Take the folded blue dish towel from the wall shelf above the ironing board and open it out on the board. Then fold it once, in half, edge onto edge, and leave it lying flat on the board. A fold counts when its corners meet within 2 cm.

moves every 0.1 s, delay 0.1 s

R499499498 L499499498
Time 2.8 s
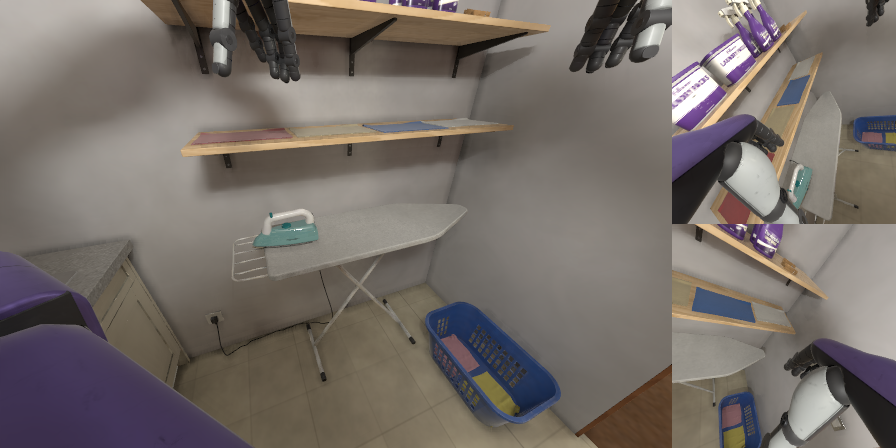C531 R628488380500600500540500592168t526482716i537682718m507683719r478684713l451681680e654481252 L464492385500600500460500408168t526519716i537318718m507317719r478316713l451319680e347470307

Li499500500m500503500
Li497500500m500534497r500518502l500504502
R499500498 Li493500499m501577474r501572489l503539511
Li492500499m503593433r503603448l510593492
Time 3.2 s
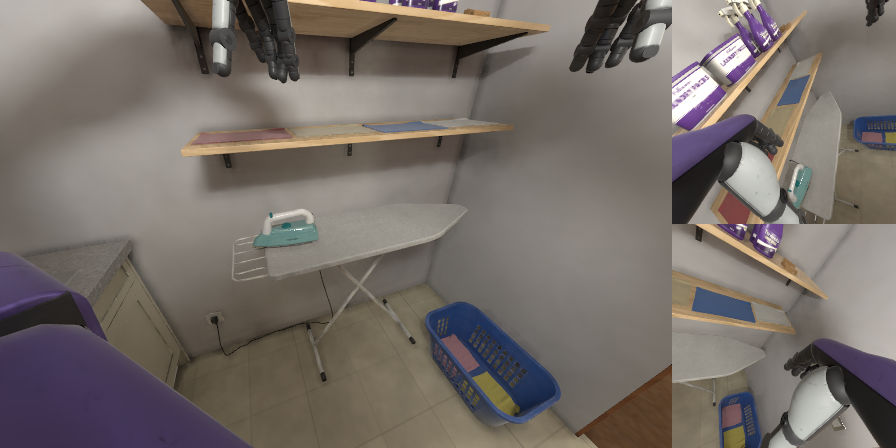C531 R628488380500600500540500592168t526482716i537682718m507683719r478684713l451681680e654481252 L464492385500600500460500408163t526518716i535318718m507340718r478328714l451323682e347470307

Li493500499m503566426r504586407l513605443
Lm503527448r503538420l509565421
Li499500500r502506459l502517439
Lm501501489l500499478
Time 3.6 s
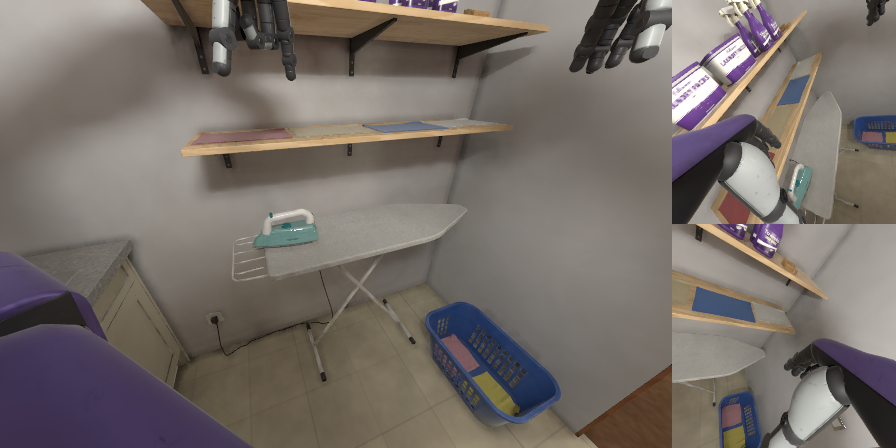C531 R628489380500600500540500592168t526482716i537682718m507683719r478684713l451681680e654481252 L464492385500600500460500408121t526519716i526318717m511424639r482430621l463435621e347470307

Lm500500492r500499497l500497492
Ll501498495
Ri499500500m500495500 Ll501500497
Ri496500500m500466495r500478502l501494503 Ll501500498
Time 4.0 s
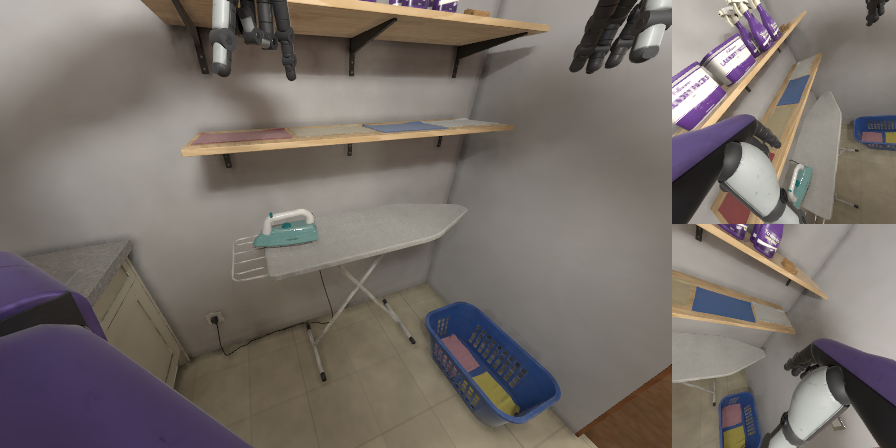C531 R628489380500600500540500592168t526482716i537682718m507683719r478684713l451681680e654481252 L464492385500600500460500408121t526519716i527318717m511424630r482429616l463431606e347470307

Ri493500499m501417469r500432488l504453512
Ri491500499m503406428r503395443l511403488 Ll500500499
Rm504436422r505415413l512398437
Rm503478447r503462422l506441420
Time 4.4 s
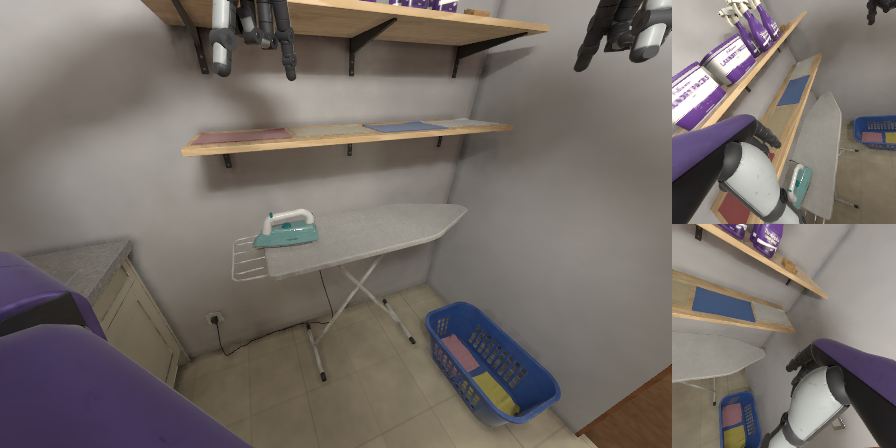C531 R628489380500600499540501592126t526481716i528682717m509585665r480587677l459600682e654481252 L464492385500600500460500408121t526519716i527318717m511424630r482429616l463432605e347470307

Rr501495461l502488441
Rm500500494r500501488l499504479
Rr501500496l501502494
Rl501501497
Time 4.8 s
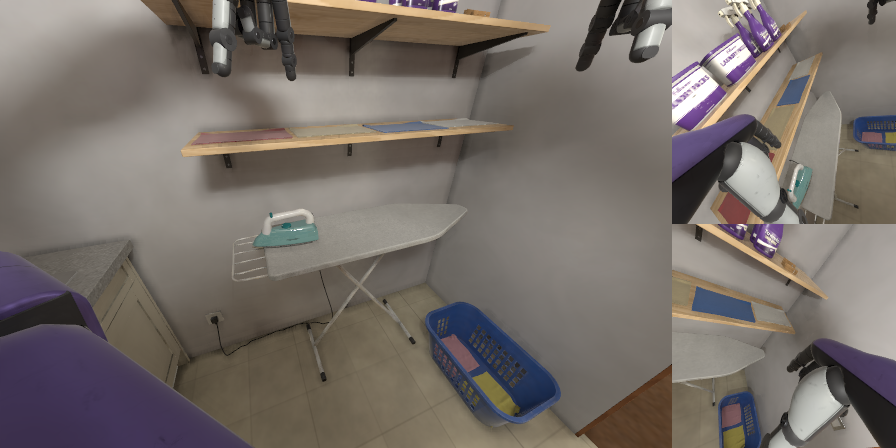C531 R628489380501600500540500592122t526481716i526682717m511576631r482570618l462568607e654481252 L464492385500600500460500408121t526519716i527318717m511424630r482429616l462432605e347470307

hold
hold
hold
hold
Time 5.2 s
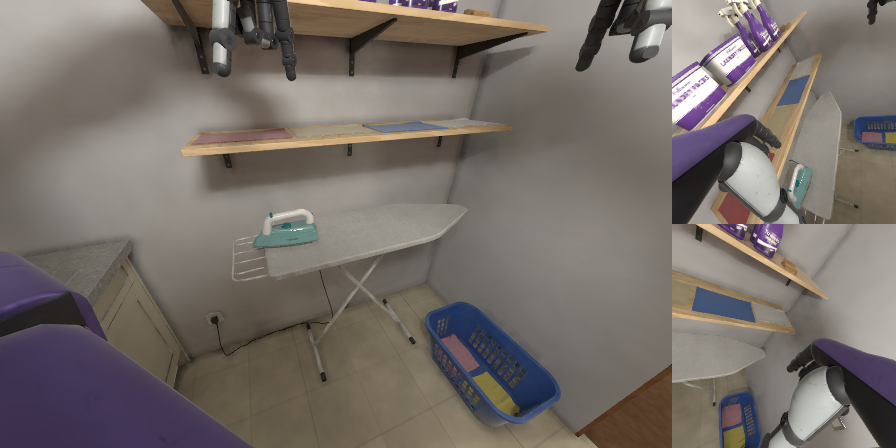C531 R628489380500600500540500592122t526481716i526682717m511576630r483570616l463569605e654481252 L464492385500600500460500408121t526519716i527318717m511424630r482429616l462432605e347470307

hold
hold
hold
hold
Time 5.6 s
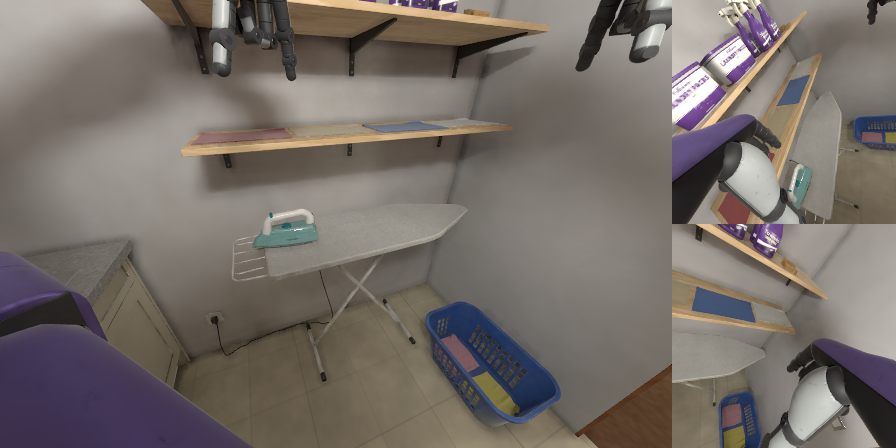C531 R628489380500600500540500592122t526481716i526682717m511576630r483570616l463569605e654481252 L464492385500600500460500408121t526519716i527318717m511424630r482429616l462432605e347470307

hold
hold
hold
hold
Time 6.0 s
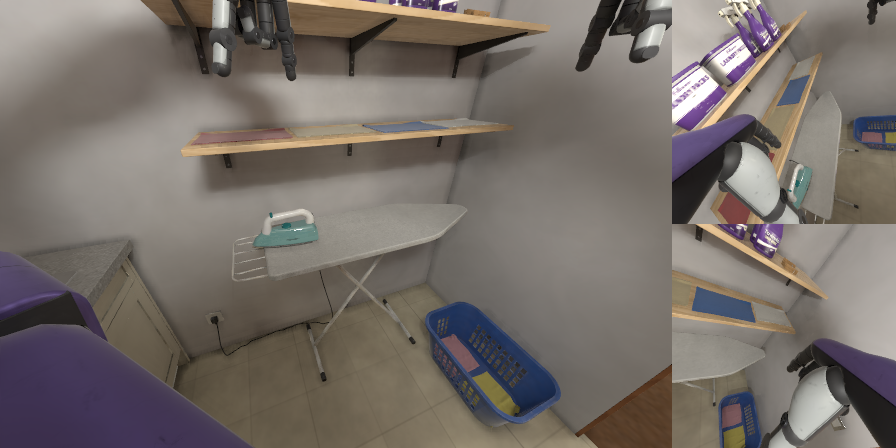C531 R628489380500600500540500592122t526481716i526682717m511576630r483570616l463569605e654481252 L464492385500600500460500408121t526519716i527318717m511424630r482429616l462432605e347470307

hold
hold
hold
hold
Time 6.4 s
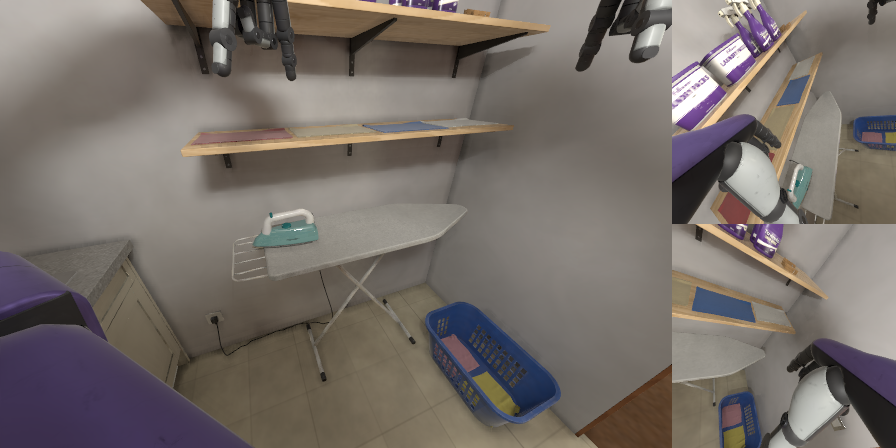C531 R628489380500600500540500592122t526481716i526682717m511576630r483570616l463569605e654481252 L464492385500600500460500408121t526519716i527318717m511424630r482429616l462432605e347470307

hold
hold
hold
hold
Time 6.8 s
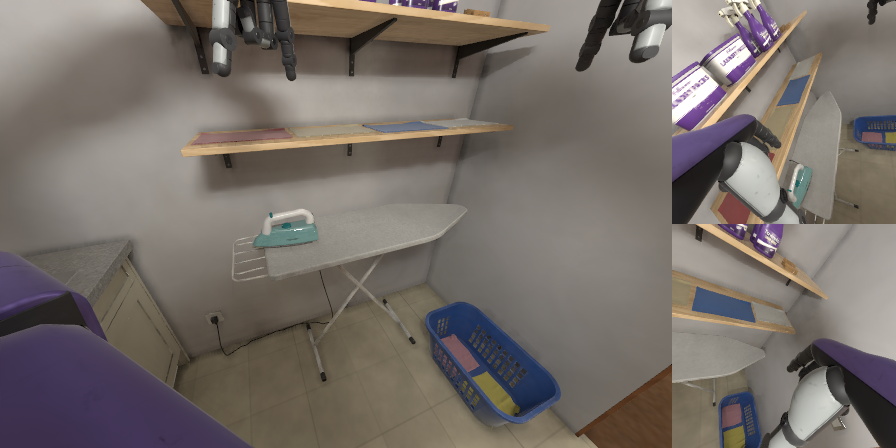C531 R628489380500600500540500592122t526481716i526682717m511576630r483570616l463569605e654481252 L464492385500600500460500408121t526519716i527318717m511424630r482429616l462432605e347470307

hold
hold
hold
hold
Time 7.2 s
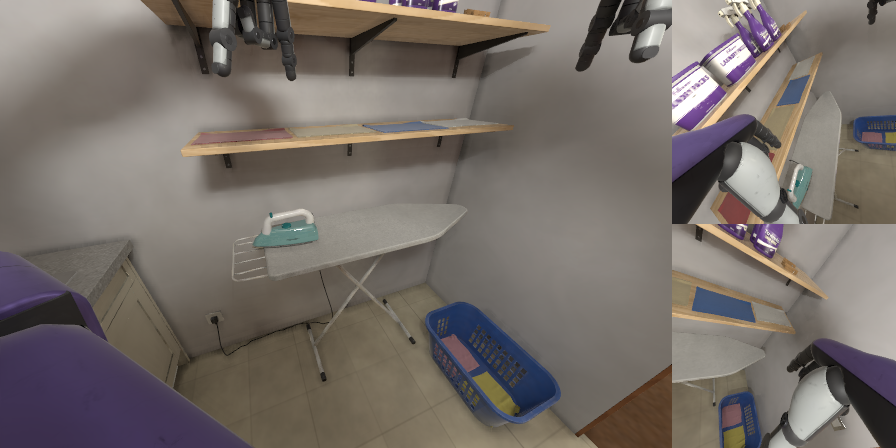C531 R628489380500600500540500592122t526481716i526682717m511576630r483570616l463569605e654481252 L464492385500600500460500408121t526519716i527318717m511424630r482429616l462432605e347470307

hold
hold
hold
hold
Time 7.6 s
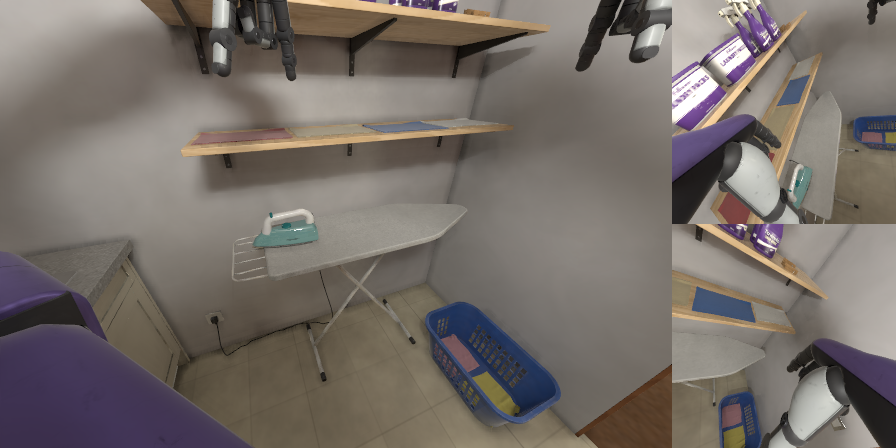C531 R628489380500600500540500592122t526481716i526682717m511576630r483570616l463569605e654481252 L464492385500600500460500408121t526519716i527318717m511424630r482429616l462432605e347470307

hold
hold
hold
hold
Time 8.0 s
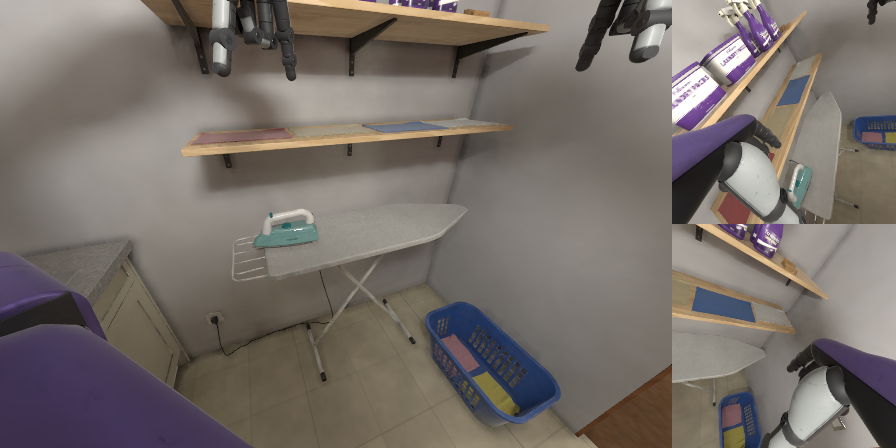C531 R628489380500600500540500592122t526481716i526682717m511576630r483570616l463569605e654481252 L464492385500600500460500408121t526519716i527318717m511424630r482429616l462432605e347470307

hold
hold
hold
hold
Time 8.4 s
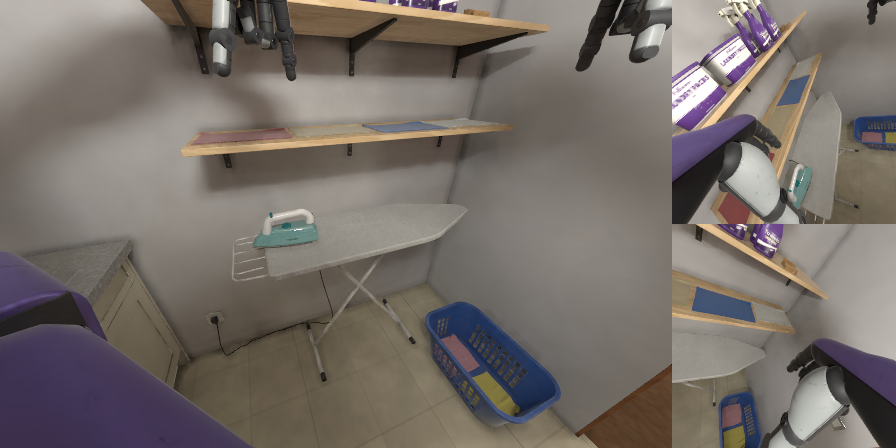C531 R628489380500600500540500592122t526481716i526682717m511576630r483570616l463569605e654481252 L464492385500600500460500408121t526519716i527318717m511424630r482429616l462432605e347470307

hold
hold
hold
hold
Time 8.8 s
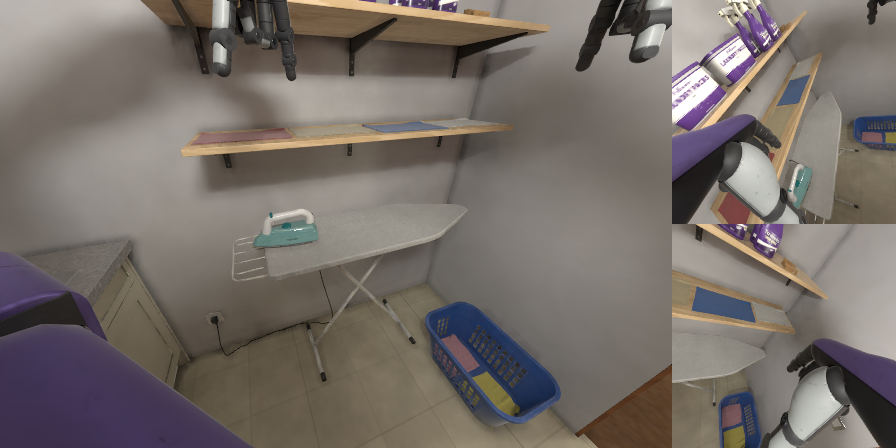C531 R628489380500600500540500592122t526481716i526682717m511576630r483570616l463569605e654481252 L464492385500600500460500408121t526519716i527318717m511424630r482429616l462432605e347470307

hold
hold
R500499500t500507501i500486502 L499501499501500498500t500493502i500514502
R500500502501500500500t500512501i500481502 L499503500502501496500t500488501i500519502
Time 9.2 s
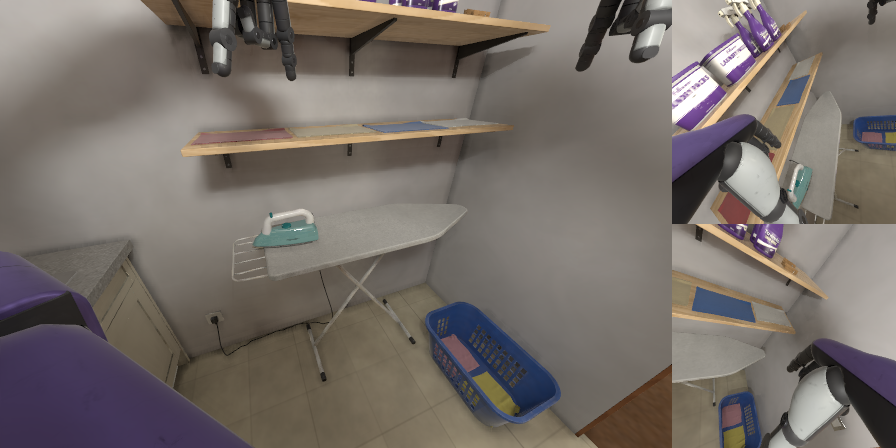C531 R628489380500600500540500592121t526481716i526682717m511576630r483570616l463569605e654481252 L464492385500600500460500408121t526519716i527318717m511424630r482429616l462432605e347470307

R499501505502499500500t500512501i500484501 L497506501504502493500i500516501
R498502507t500513500i500488500 L496508501506502489500t500489500i500512500
R498502510503499500500t500513500i500488500 L496510502508503485500t499489500i499512500
R498502512504498500500t500512500i500487500 L495512502508504484500t500487500i500512500
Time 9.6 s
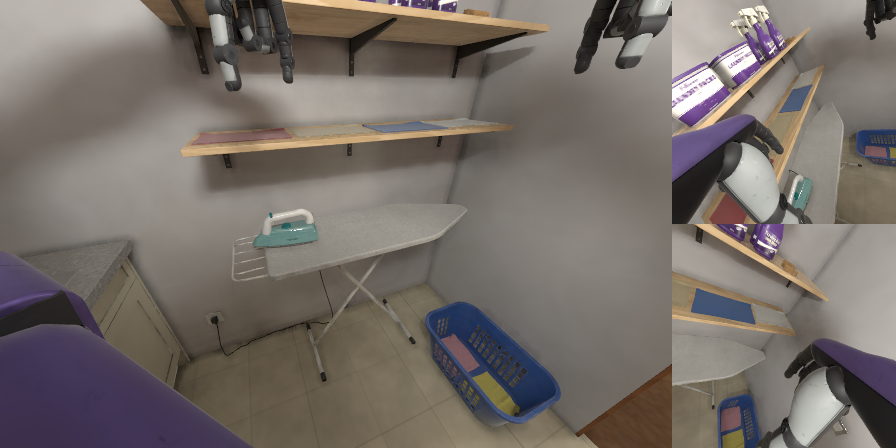C531 R628490383500600501539499592093t526499718i527659719m511576630r483570616l463569605e654482253 L465495386512599508459512410095t527504718i527341719m511424630r482429616l462432605e339478307

R499503512504498500500t500513500i500488500 L496514502508504483500t500488500i500512500
R500503512504498500500t500512500i500488500 L497515503508504482500t500489500i500512500
R500503512504499500500t500512500i500495500 L496515503508504483500t500489500i500512500
R499503512504499500500t500511500i500496500 L496515503508504483500t500489500i500512500
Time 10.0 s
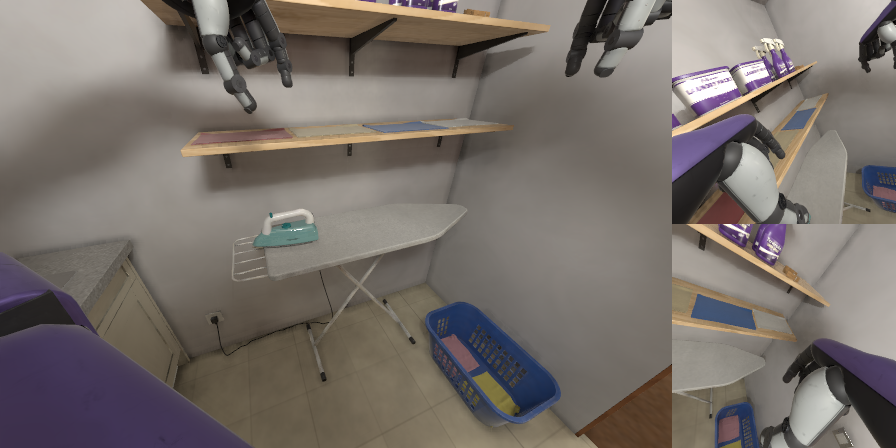C531 R628491389500600506536494593069t526515718i527643719m511576630r483570616l463569605e654484255 L465501389536591520459534415071t526488718i526358719m511424630r482429616l462432605e322501309

R499503512504498500500t500505500i500493500m500500498r500501498l500500499 L496515503508504483500t500489500i500512500
R500503512504498500500t500501500i500498500m500499500r500501500 L497516503508504483500t500489500i500512500
R500503512504499500500t500504500i500495500r499500500 L498516504508504483500t500490500i500512500
R499503513504499500500t500502500i500502500m500500501l501500500 L498517504508504483500t500490500i500505500
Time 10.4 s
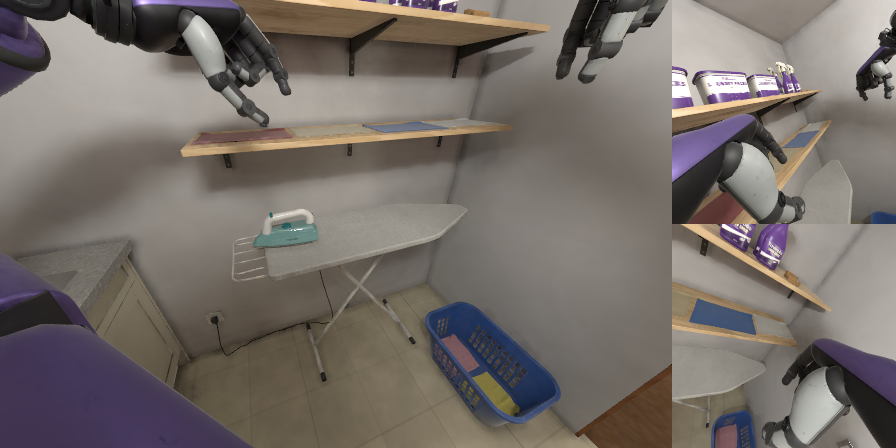C531 R628493396500600510534491594059t527521718i527638719m511576629r483571615l462569604e654486257 L465506392558576530466555424049t526474718i527373719m511424630r482429616l462432605e311531312

R499503513504498500500 L497517504507504483500t500490500i500505500
R500503512505498500500 L497518504507504483500t500489500i499504500
R500503511505498500500 L498518505508504483500t500500499i499501500
R500503511504499500500 L499518505508504483500t500493499i500510498m500499498r500500498l501500498
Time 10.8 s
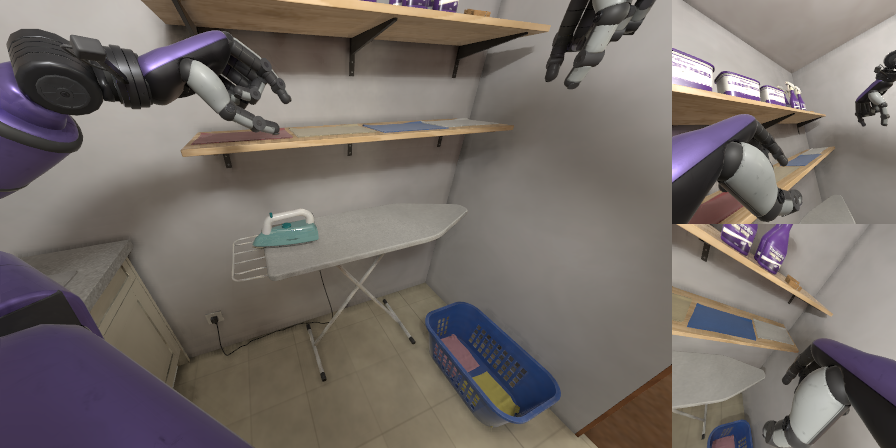C531 R628494402500599514531486594058t527524718i527639719m511576630r482570615l463569604e655488259 L466512395575556535478572434034t526462718i527378720m511424629r482429616l462432605e308563311

R500503512504499500500 L498517505508504483500t500495500i500502500m500499501r500501500l501500500e501547488
R499503513504498500500 L497518506508504483500t501489500i501507499m500500499r500500499l501500499e506545490
R500503512504498501500 L501518507506503484500t501484497i501513497m500500495r500499495l501499496e511543498
R500502510504499501500 L506516509504502486500t500500501i499498500m500500501r500500501l500500501e517538509
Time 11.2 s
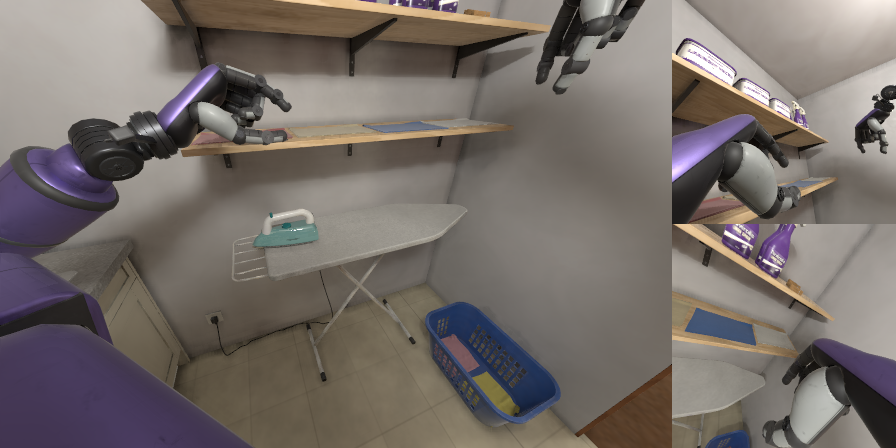C531 R628496409500598518529483594058t527524718i527639719m511576630r482570615l463569604e655490261 L467518398588531537493584446024t527454717i527384719m511424628r482430615l463432604e309590306

R501502508504499500500 L511511511500501491500t499505501l500500502e520527521
R501502505503499500500 L513506512497500495500e522518529
R500501504502499500500 L513502511497499497500i500497500m499500501
R500501503502499500500 L513502511496498498500
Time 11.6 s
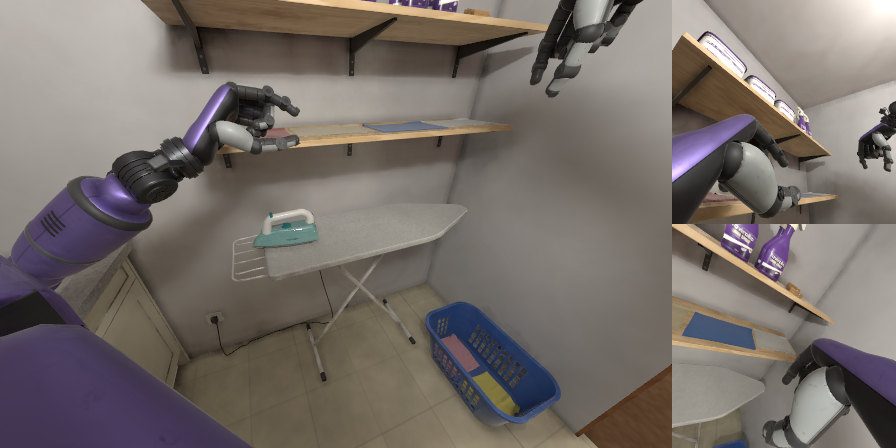C531 R629497413499598522527479594058t527524718i527639719m511576630r482570615l463569604e656492262 L472521404591519536503585447027t526456718i526381719m511424630r483430616l462432604e316604310

R499500503 L514501513495498498500i500499500
R500501503502500500500 L516500515495497499500
R501501503 L517499515494497499500
R501501502501499501500 L517499515494497499500i500500501m499500500
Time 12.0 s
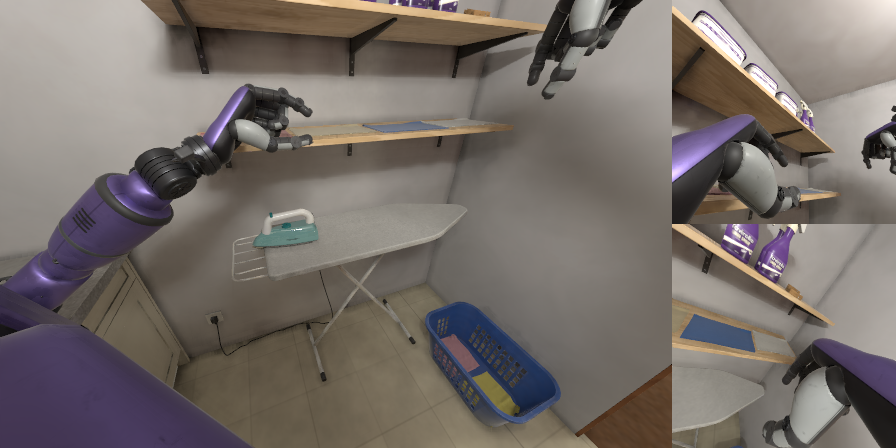C531 R629498415499597525526476594058t527524718i527639719m511576630r482570615l463569604e657494262 L480522410591521536505580441028t526456718i527380719m510424630r483430616l462432605e324606321

R500500502 L517498516494497499500
R500500503501499500500 L518498517494496499500e542515537
R500501504502499500500 L520498518494496499500i500500499e551522538
R501501504 L523499519493497499500e553519538
